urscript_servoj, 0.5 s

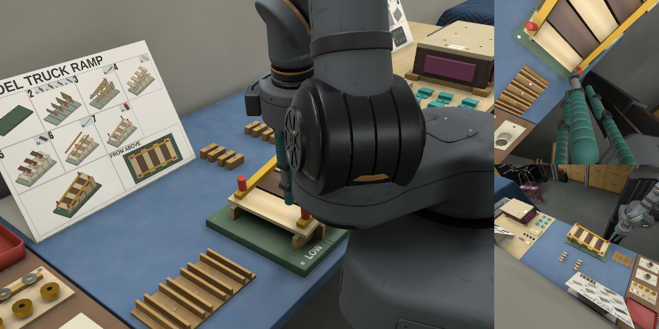R joints -47 108 18 140 -29 20 -21, 269 -141 134, -6 -15 -99, -37 -91 16, 40. Torso joints 827. Base. Camera 123 535 572, 29 -82 -50, -94 -33 0
servoj([-0.8212, 1.8828, 0.3177, 2.4384, -0.5055, 0.3557, -0.3715])
rq_move(175)
set_torso([0.827])
set_base([0.000, 0.000, 0.0000])

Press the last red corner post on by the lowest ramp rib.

servoj([-0.8451, 1.8964, 0.1612, 2.3410, -0.1961, 0.7418, -0.8532])
